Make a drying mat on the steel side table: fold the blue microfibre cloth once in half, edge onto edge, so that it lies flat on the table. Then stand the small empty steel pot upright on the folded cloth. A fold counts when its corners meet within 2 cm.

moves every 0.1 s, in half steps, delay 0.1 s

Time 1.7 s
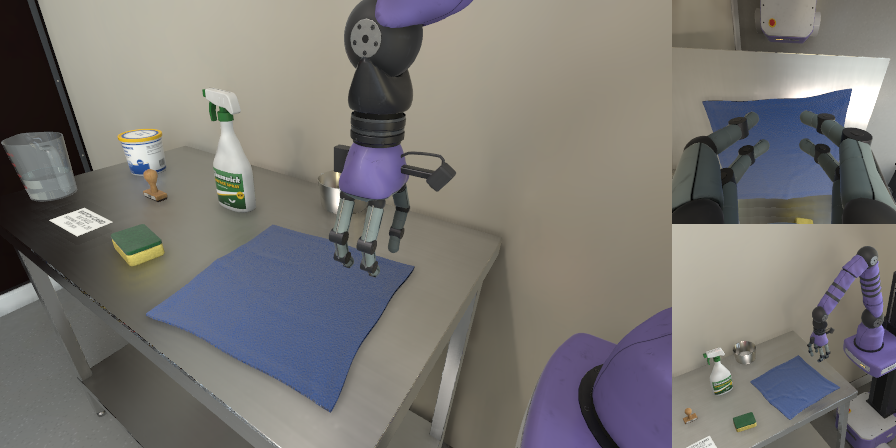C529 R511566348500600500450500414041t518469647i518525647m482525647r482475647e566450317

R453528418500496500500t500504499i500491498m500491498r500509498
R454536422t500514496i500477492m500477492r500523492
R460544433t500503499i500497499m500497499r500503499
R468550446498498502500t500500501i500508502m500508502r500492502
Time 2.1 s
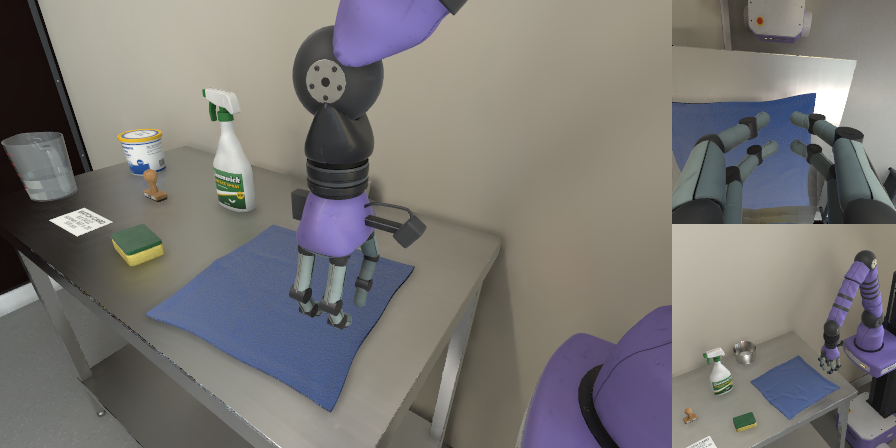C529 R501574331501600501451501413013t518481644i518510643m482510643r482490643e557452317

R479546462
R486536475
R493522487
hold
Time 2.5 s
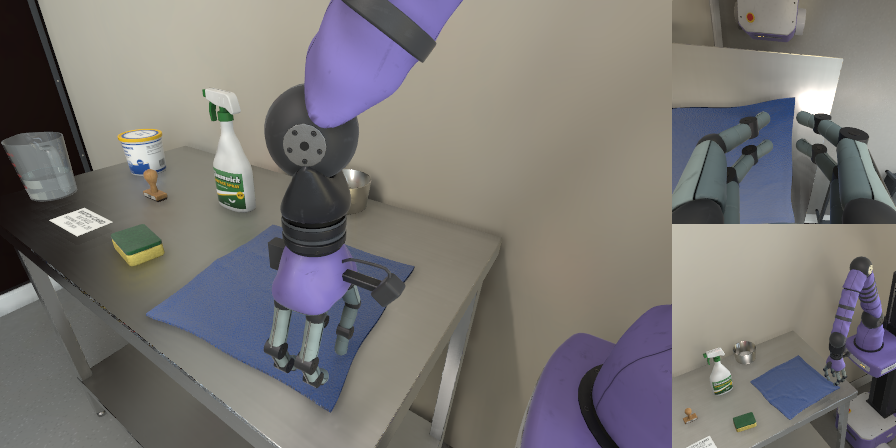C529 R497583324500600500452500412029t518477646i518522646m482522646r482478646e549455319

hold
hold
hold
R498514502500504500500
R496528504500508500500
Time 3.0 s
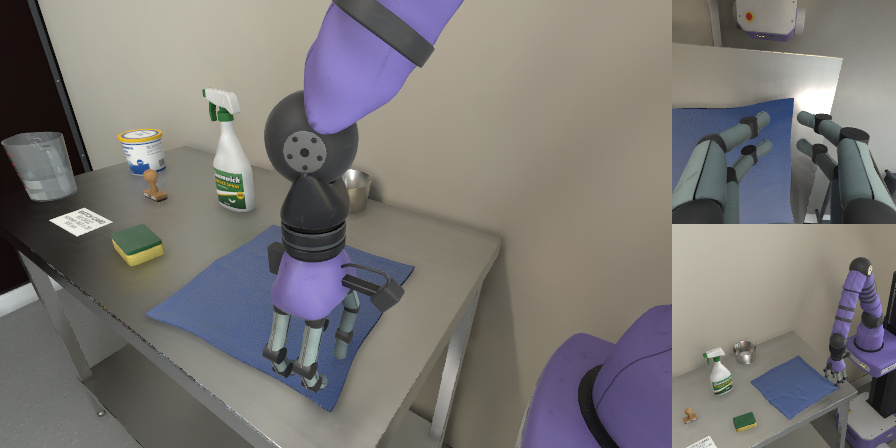C529 R497583325500600500452500413030t518477646i518523646m482523646r482477646e548456319

R494536504500510500500
R494538502500510500500
R496532502500506500500
R498524502
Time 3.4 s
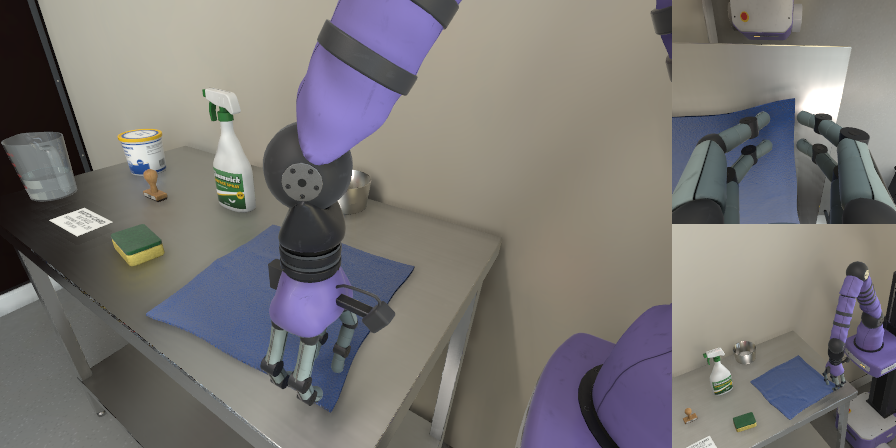C529 R496591325500600500446500416030t518477646i518523646m482523646r482477646e541459322

R500518500
R500516500
R500510500
hold
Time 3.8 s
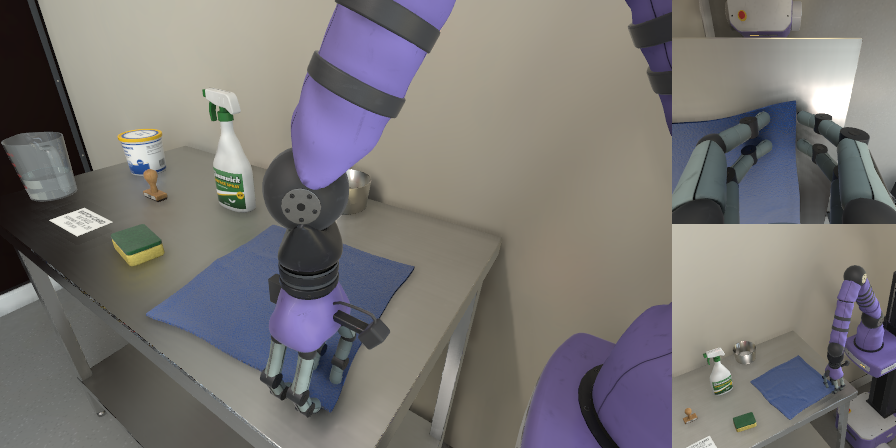C529 R496594326500600500445500416029t518478646i518523646m482523646r482478646e539461322

Rr500499501
Rt500499501
Rt500501501i500498500m500498500r500501501
Rt500504500i500496500m500496500r500503500
Rt500504500i500496500m500496500r500504500
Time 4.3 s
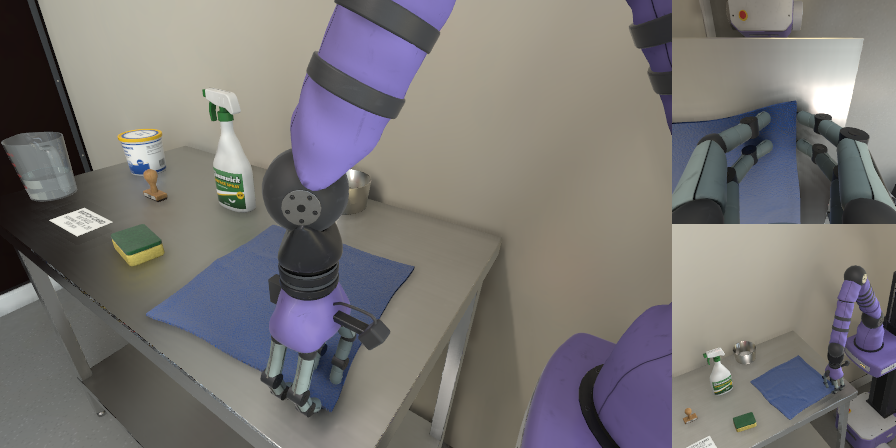C529 R496594326500600500445501416026t518479646i518521646m482521646r482479646e539461322

Rt500504500i500496500m500496500
Rt500504500i500496500m500496500r500503500
Rt500503501i500496500m500496500r500503501
Rt500503501i500496500m500496500r500503501
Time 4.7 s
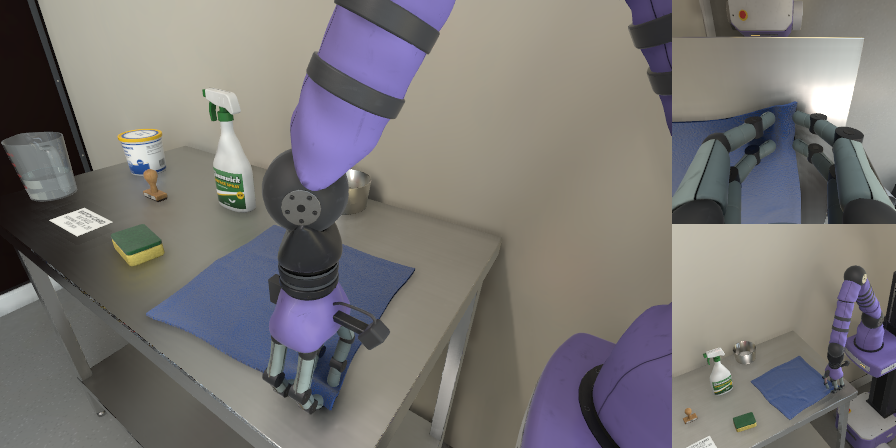C529 R496595326500600500445500416016t518484646i518516646m482516646r482483646e539461322

Rt500503501i500496500m500496500r500503501
Rt500504500i500495500m500495500r500504500
Rt500504500i500495500m500495500r500504500
Rt500504501i500495500m500495500r500504501
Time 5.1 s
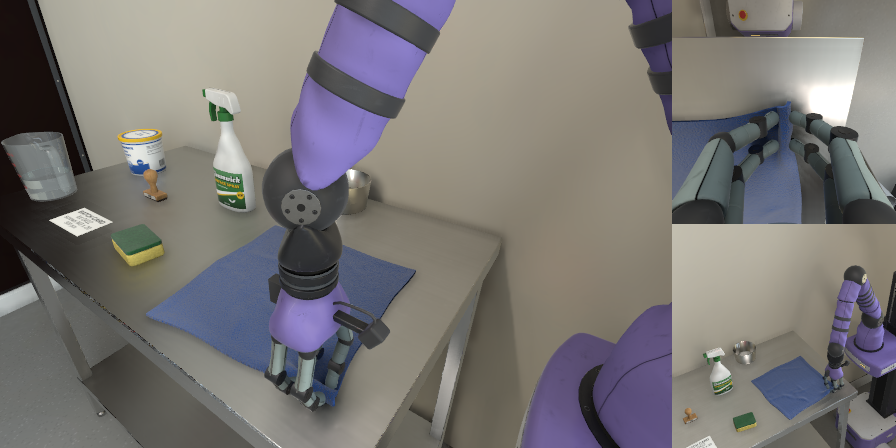C529 R496594326500600500445500416009t518489646i518513648m482513647r482487646e539461322

Rt500499500i500493499m500494499
Rt500498500i500492499m500493499r500505500
Ri500491499m500492499r500501500
Ri500492499m500497499
Ri500492499
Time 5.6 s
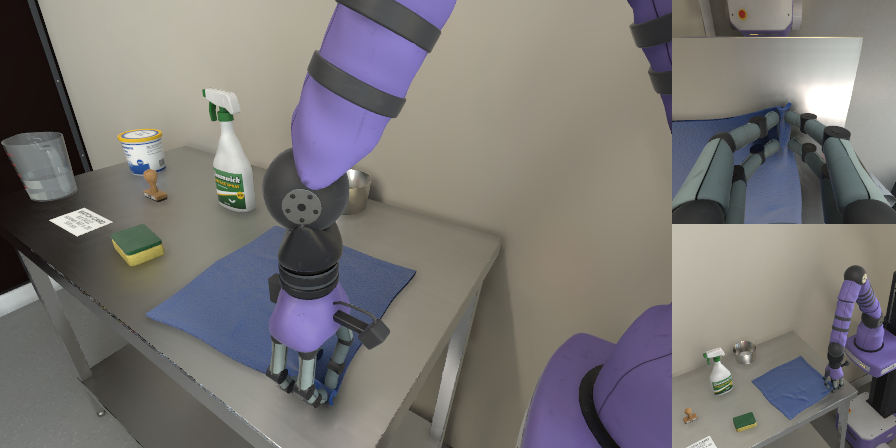C529 R496594326500600500445500416004t518487646i518507648m482511648r482486647e539460322

Rt500505498i500489494m500487494r500510496
Rt500518492i500472483m500469483r500528486
Rt500529483i500460467m500456468r500541472
Rt500531480i500456462m500455464r500542469
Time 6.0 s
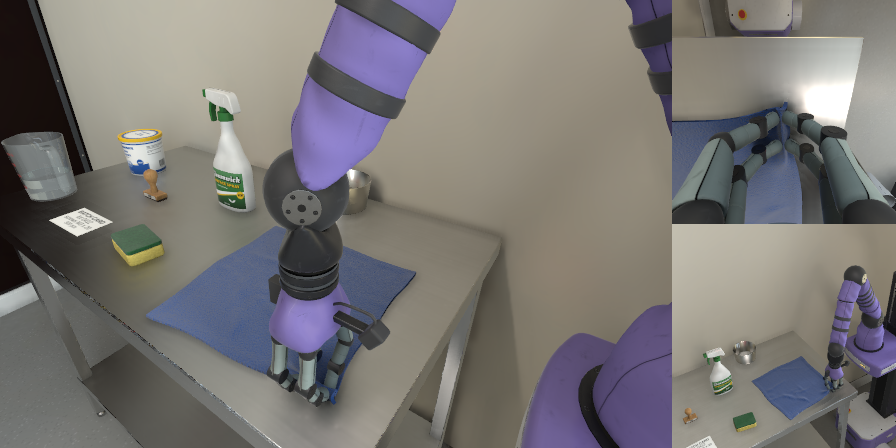C529 R496595326500600500445500416000t518489645i518505647m482507646r482490645e539461322

R502504500i500457463m500456465
R504492506t500530481r500541470
R509474513498500500500
R514452523496500502500
R517438533494498504500
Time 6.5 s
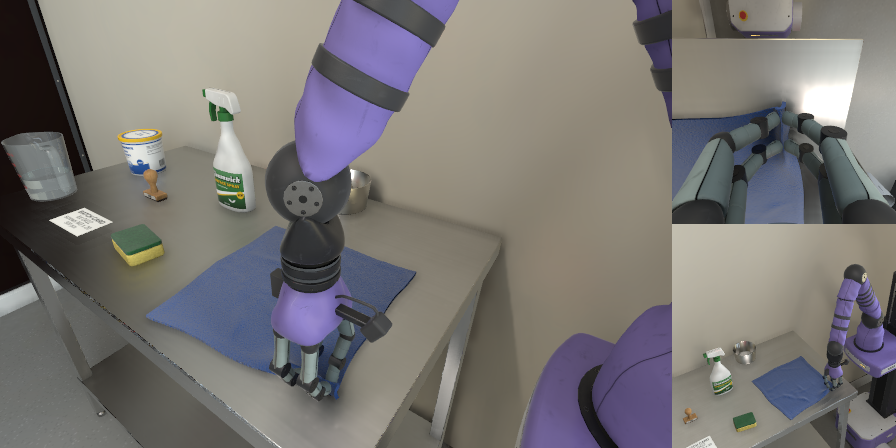C529 R497591328500600499445499416000t518489645i518505647m482507646r482490645e545458323

R521438542492498505500
R526444548492498505500
R524454544494496502500
R517468535
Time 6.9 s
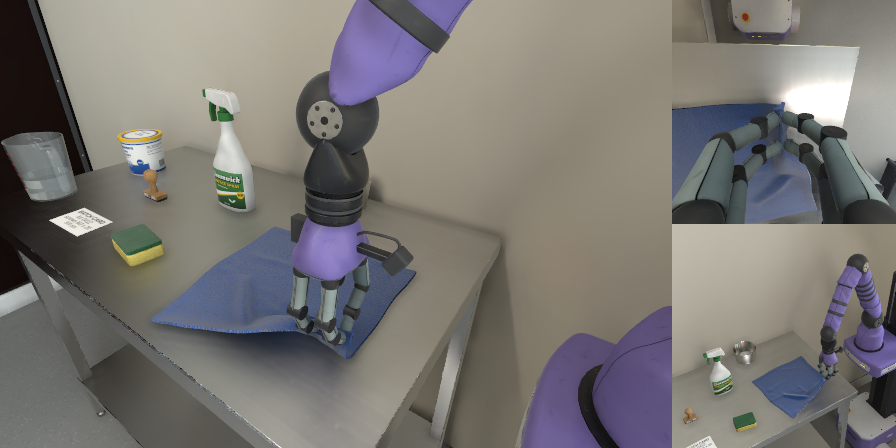C529 R502578337496600494447493416000t518489645i518505647m482507646r482490645e558453324

R510484519498500500500
hold
hold
R500500500
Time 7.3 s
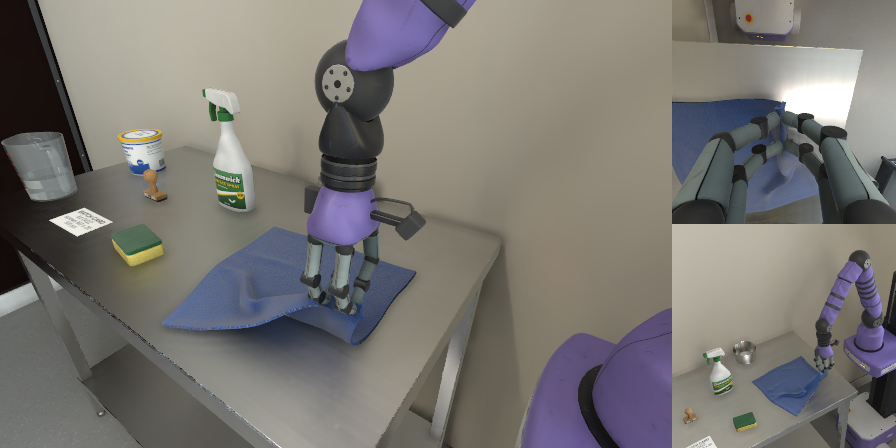C529 R504574340496600493447491415000t518489645i518505647m482507646r482490645e560452323

hold
hold
hold
R509490517498500502500
R523482536496500502500
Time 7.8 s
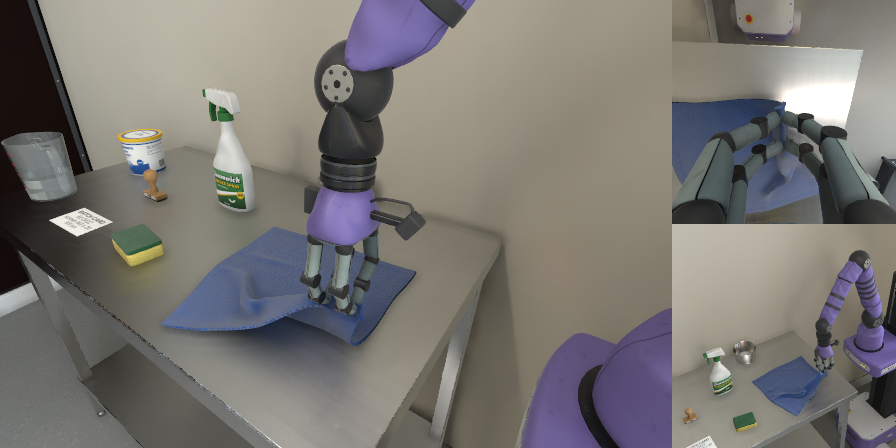C529 R504574342495600492447491415000t518489645i518505647m482507646r482490645e561452323

R535478555494498502500
R538480569492498505500
R542492577492498505500
R545504579492498505500
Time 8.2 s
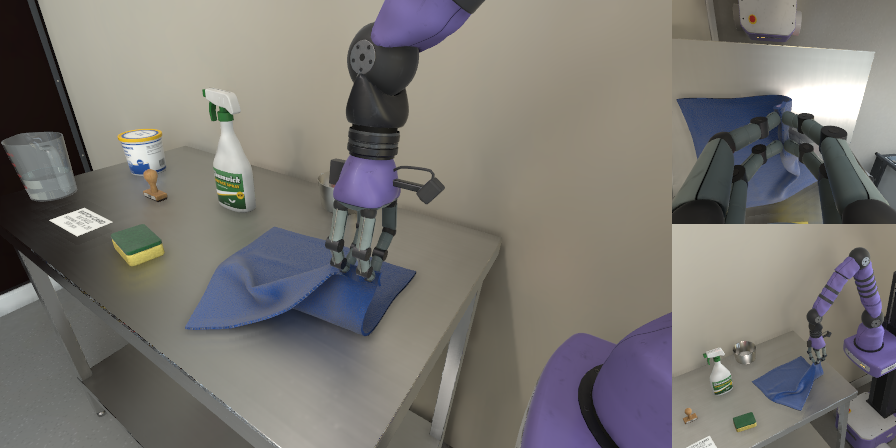C529 R513570356493599487449485416000t518489645i518505647m482507646r482491645e566452327

R542518577492498505500
R540530571492498505500
R533538562494498504500
R528542550496498502500
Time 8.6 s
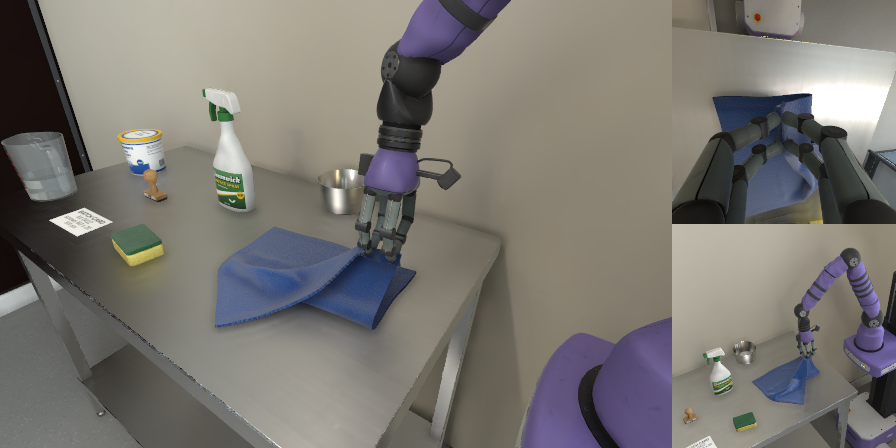C529 R521576371489598481451478416000t518489645i518505647m482507646r482491645e567456339

R523540538496498502500
R516538529496498502500
R512540523
R512542519500500502500
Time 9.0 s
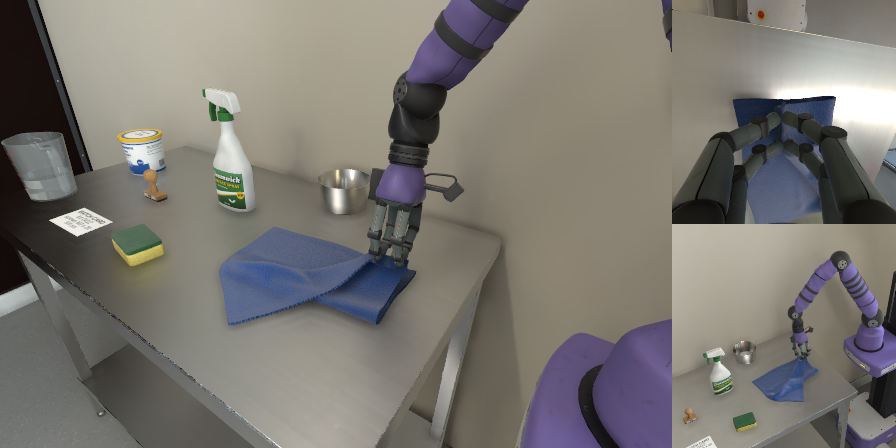C529 R525585378488597478452475416000t518489645i518505647m482507646r482491645e567461350

R509536517500500502500
R507528511
R502516506
hold
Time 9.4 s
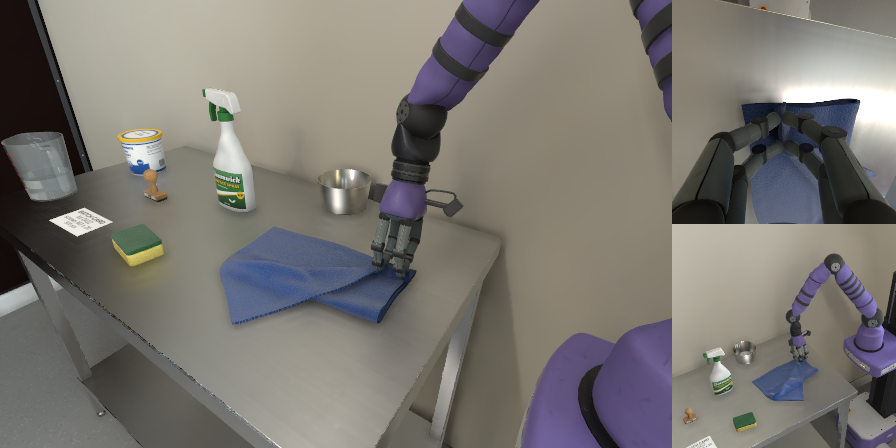C529 R527591381487597477453474416000t518489645i518505647m482507646r482491645e567465355

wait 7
Rt500523486i500465473m500465474r500534478
R500498500t500507496i500489491m500488492r500512494
Rt500491501i500513499m500511500r500491501
Rt500487502i500518500m500516500r500486502
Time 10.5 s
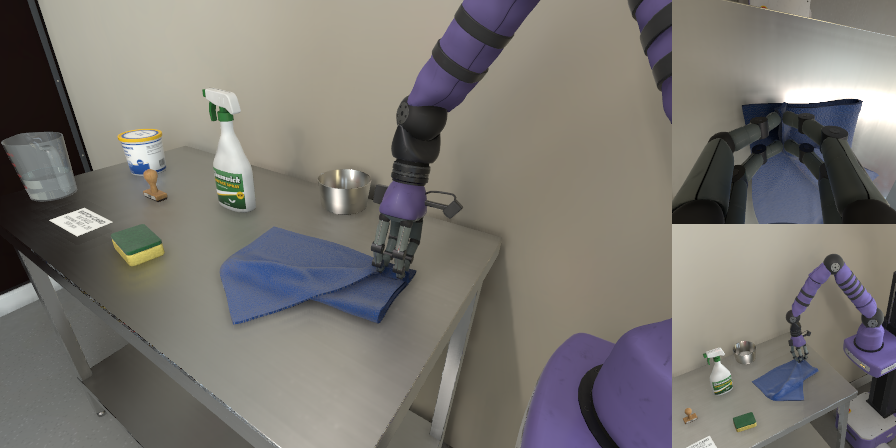C529 R527591381487597478452474416002t518489644i518507646m482508646r482491645e567465355

Rt500485503i500519501m500517501r500483503
Rt500494501i500510501m500510501r500491501
Ri500502500m500503500r500498500
Rt500501500i500499500m500499500
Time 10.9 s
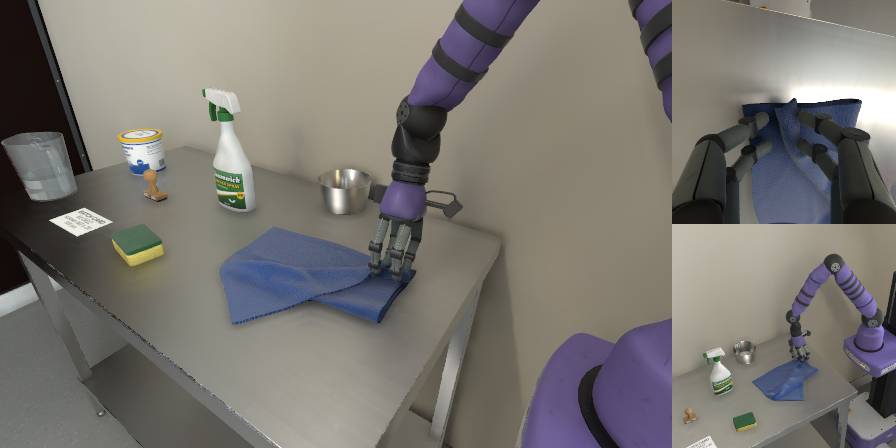C529 R527591381487597478452474416033t518476647i518524646m482524646r482476647e567465355

Rt500501500
R502498500
R502496500
R500494500
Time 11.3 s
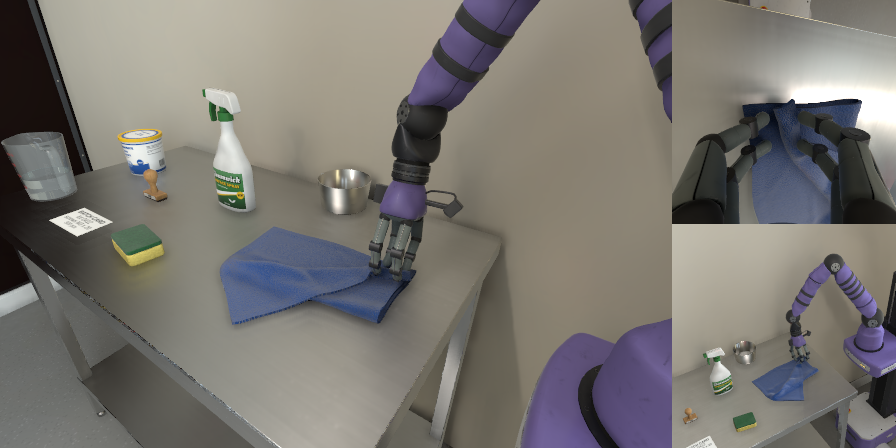C529 R527591381487597478452474416031t518477646i518523646m482523646r482477646e567465355

R500482500500496500500
R500470500502490500500
R494454496506480500500
R483442491508474499500
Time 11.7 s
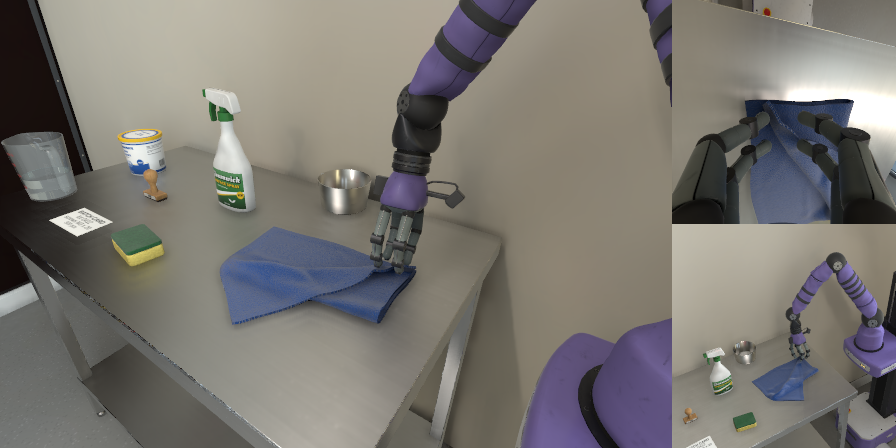C529 R526584381489597479459476412031t518477646i518523646m482523646r482477646e568462351

R465448485508470499500
R446464478508468499500
R429480472508466499500
R421490466510466499500
